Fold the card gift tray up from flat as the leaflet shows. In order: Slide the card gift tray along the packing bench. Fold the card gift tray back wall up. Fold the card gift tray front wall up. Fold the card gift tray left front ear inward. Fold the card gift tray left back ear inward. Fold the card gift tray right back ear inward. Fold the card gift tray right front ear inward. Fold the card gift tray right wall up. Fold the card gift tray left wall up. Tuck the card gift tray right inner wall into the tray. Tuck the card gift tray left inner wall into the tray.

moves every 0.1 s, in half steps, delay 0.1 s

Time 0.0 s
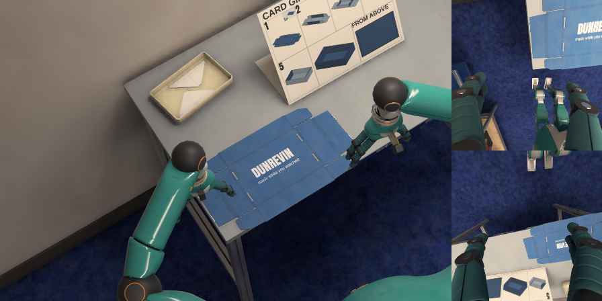C560 R557865449500600500407500464126t500425646i512574647m488574647e624840444 L449872421500600500593500536126t500575645i512426647m488426647e421840357

hold
B505498506
B517493520
B531487537
B541484549
B542484549
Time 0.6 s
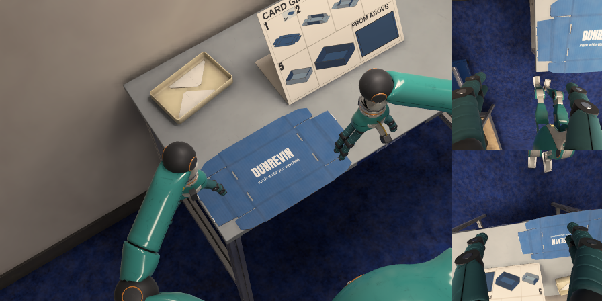C560 R548865458500600501410500457126t500425646i512574647m488574647e617840455 L442872422500600500590500543126t500575645i512426647m488426647e419840356

B534487540
B518493522
hold
hold
hold
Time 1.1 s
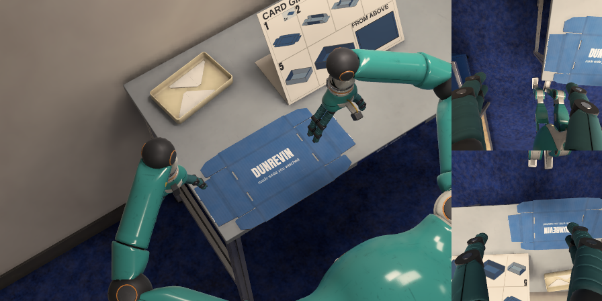C560 R534865470500600500414500448126t500425646i512574647m488574647e601840476 L433872424500600500586500552126t500575645i512426647m488426647e416840356

hold
hold
hold
hold
hold
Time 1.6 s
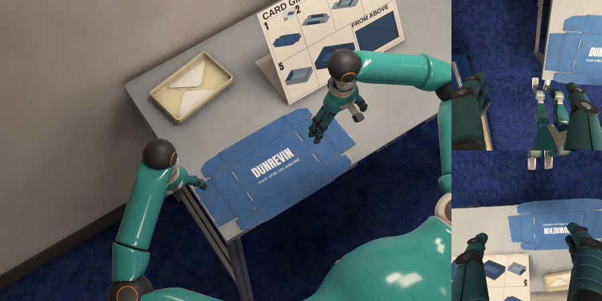C560 R535865470500600500414500449126t500425646i512574647m488574647e601840475 L433872423500600500586500551126t500575645i512426647m488426647e416840355

hold
hold
hold
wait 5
R471526505e487492499 L510510514497484501500t500495500i500505500m500505500e502490515
R441554510e472482499 L520520529494468501500t500488500i500512500m500512500e510478530
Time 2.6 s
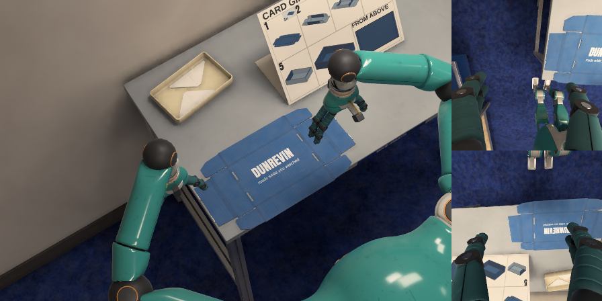C560 R535865470500600500414500449126t500425646i512574647m488574647e601840476 L433872423500600500586500551126t500575645i512426647m488426647e416840355

R430568510e460482500 L523526535492462502500t500488500i500512500m500512500e513474536
R428568509e451502502 L522526533492462502500t500490500i500511500m500511500e515474536
R425566510e441522503 L520524532492462502500t500493500i500511500m500511500e515486540
R424566511e433530501 L522522533493462503500t500495500i500511500m500511500
R425566514 L522524533493462503500t500495500i500511500m500511500
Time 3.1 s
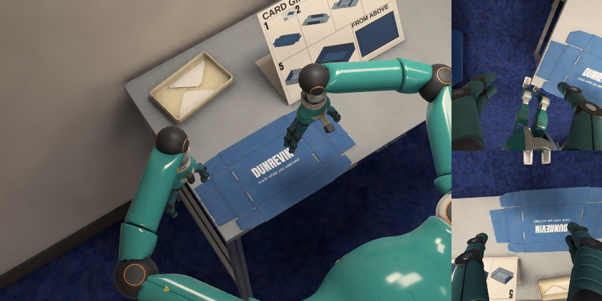C560 R517882472501600500414500449126t500425646i512574647m488574647e589840476 L439878431500600493564506576100t500560646i512443647m488443647e420835365

R429568515 L523524531493464503500t500494499i500511497m500511497
R439572514 L523524531492462502500t500492500i500511493m500511493
R452574512 L522524533493462500500t500492500i500513487m500513487
R468578513 L523524535494462501500t500491497i500512487m500512487
R482580514 L523526535493462503500t500491493i500504493m500504493
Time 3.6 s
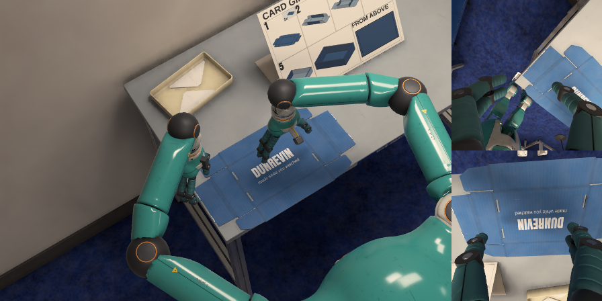C560 R500900476501600500414500449126t500425646i512574647m488574647e574849474 L445885440502599486534513593070t500550646i512463640m488463640e425837377

R489572514 L521524534492464502500t500491490i500503496m500503496
R493560512 L521524534492464502500t500489487
R496546507 L522524533493462503500t500490495
R501532503 L522524533493462503500t500490499i500508497m500508497
R500516500 L522524533493462503500t500502501i500501500m500501500
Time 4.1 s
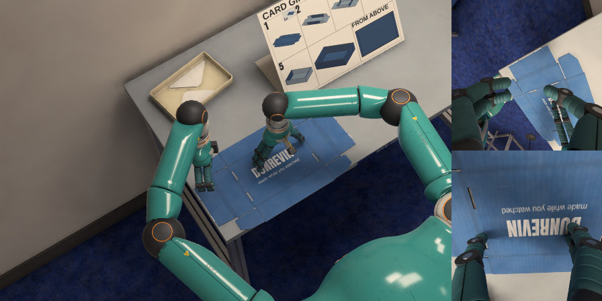C560 R496918479500600500414500449126t500425646i512574647m488574647e571859473 L451891449506598480499520598046t500533632i512470631m488470631e433841388

R502514501 L521526534492462502500t500502496
L518528535492462502500t500501497i500498501m500498501
R502514501 L520528536493462503500t500494498i500505498m500505498
L521526534494464501500t500500499i500499500m500499500
Rt500502501 L520522532494466501500t500501499
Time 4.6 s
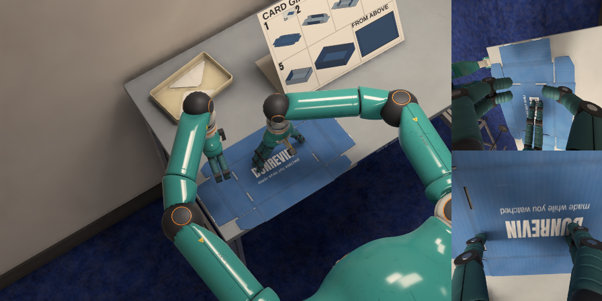C560 R496918479499600500414499448126t500424645i512574647m488574647e571859473 L457898458512596476465527590040t500530631i512473630m488473630e443845398

L513514520496478502500
L504506509
hold
L499500502
hold
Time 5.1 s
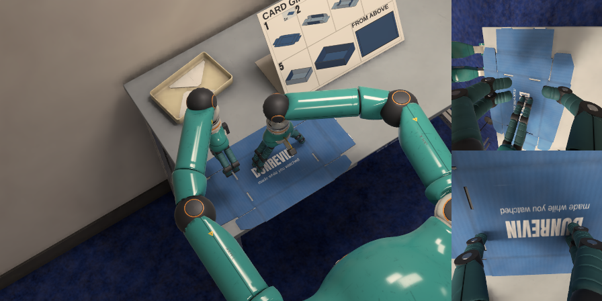C560 R496918479499600500414500448126t500424645i512574646m488574647e571859473 L460901462515596475450529582043t500531630i512471630m488471630e448847402

R504516493
R510516485t500503501
R517516473
R523518463
R526518459
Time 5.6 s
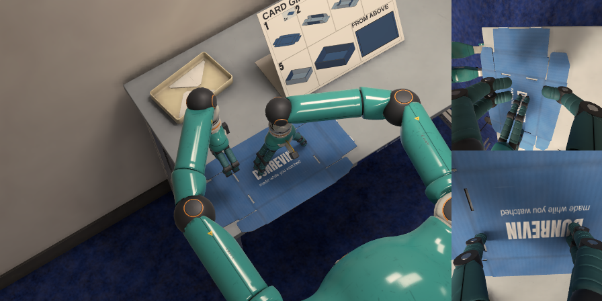C560 R498918476499600501414500449126t500424645i512575646m488575646e573859474 L459901462515596475451529582043t500531630i512471630m488471630e448847402

R527518458i500498501
R527518458t500504502
R527518458
R527518460i500497501m500498501
R526520462i500497502
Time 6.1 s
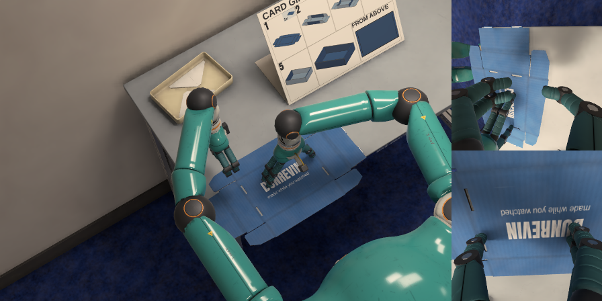C560 R503918466499600501414500449126t500424645i512576646m488575646e578860475 L460901462515596475451529582043t500531630i512471630m488471630e448847402

R519520474t500504502i500496502
hold
Rm500497501
R506520494t500505502
R507516493i500495501
R508494491
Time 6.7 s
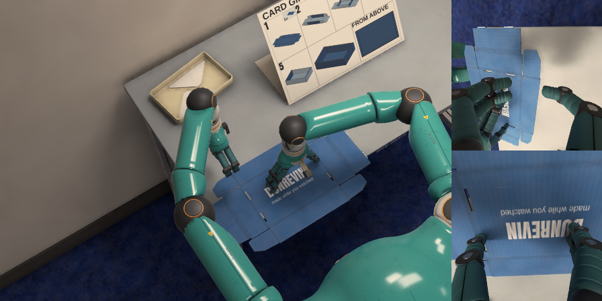C560 R505918463499600501414500449126t500424645i512575646m488575646e580860475 L459901462515596475451529582043t500531630i512471630m488471630e448847402

R510470485498498499500i500495502
R523468460i500497501
R541480431t500498499i500502500m500501500 L503502499
R551494419t500497499i500503499e519494503 L515510507
R553498420t500497499e518494502 L528520513
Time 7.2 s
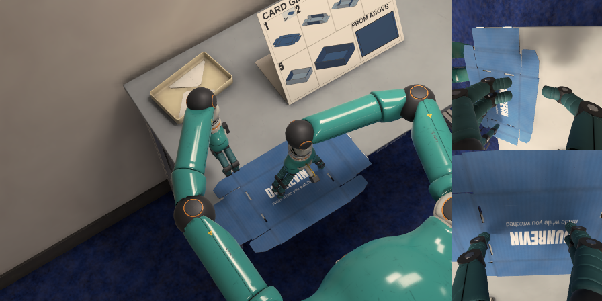C560 R511913454499600500415500448126t500428647i512571648m488573647e583859476 L460901462515596475451529582043t500531630i512471630m488471630e448847402

R548504424t500498499 L534524517
R541510431 L534524517
R525520457 L529526514
R510524485 L523524512
R501524498 L514524509
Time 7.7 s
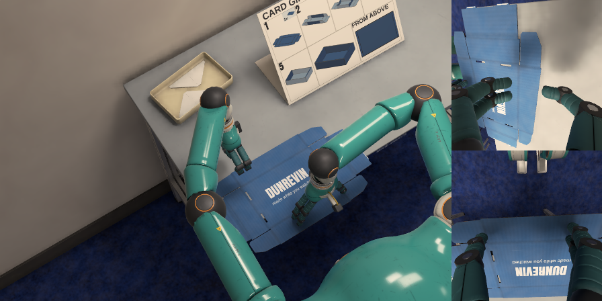C560 R522915436499600501415500448126t500425646i512574647m488574647e585860476 L468907466515596475451529582043t500531630i512471630m488471630e454850406

R500520500 L503520502
R498516499 L499512497
R498514499
R500514500
R502514501
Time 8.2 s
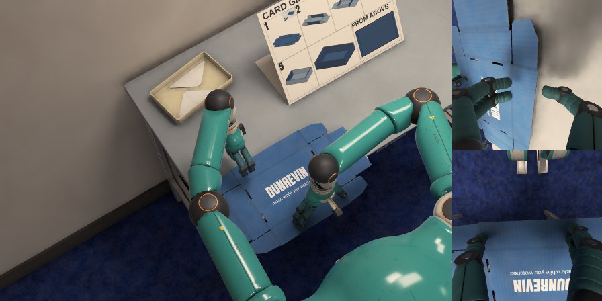C560 R522920435500600500415500448126t500425645i512574647m488574647e585863476 L469911467515596475450529582043t500531630i512471630m488471630e455852407

R500510500
hold
hold
hold
L509508486
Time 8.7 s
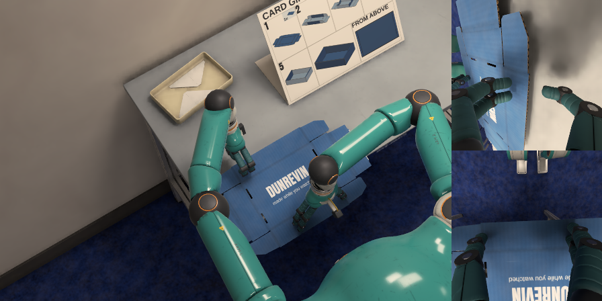C560 R522922435499600500415500448126t500425645i512574647m488574647e586864475 L469911467515596475451529582043t500531630i512471630m488471630e455852407

L518514471
L520516465
R500496500 L519514467
R500472500 L513508480
R496448507 L504502493
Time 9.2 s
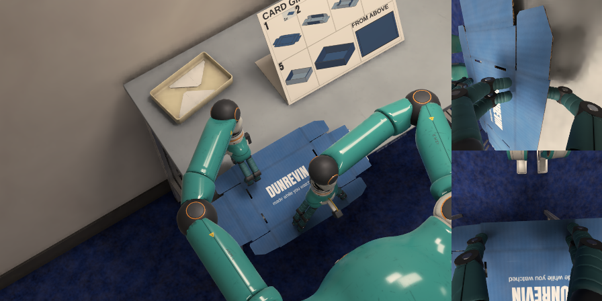C560 R522922435500600500415500448126t500425645i512574647m488574647e586864476 L473914460514596475451529582043t500531630i512471630m488471630e448853402

R480448535 L500502500
R466460566 L500506500
R456468585 L500506500
R451474590
R455492578e482488498
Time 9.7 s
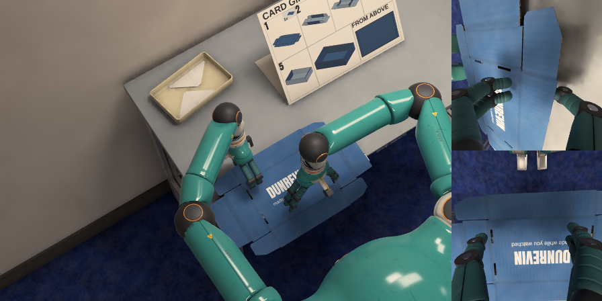C560 R516910448500600500415500448126t500425645i512574647m488574647e585857476 L474915459515596475451529582043t500531630i512471630m488471630e447854402

R464510565
R476526542
R488536519
R496534507
R499526502
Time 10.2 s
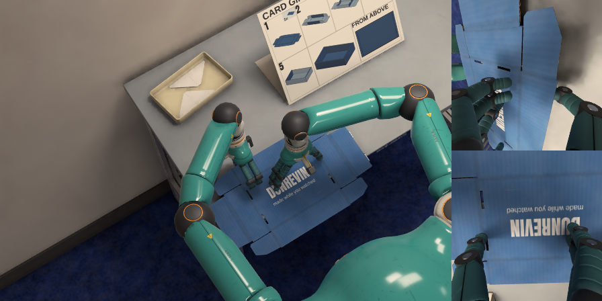C560 R508914462500600500415500448126t500425645i512574647m488574647e581858475 L474915459515596475451529582043t500531630i512471630m488471630e447854402

R502526501
R502530501m500499500 Lt500497498
R503534499
R503534499 Lt500495497
R504530498t500502501 L500486500t500494496
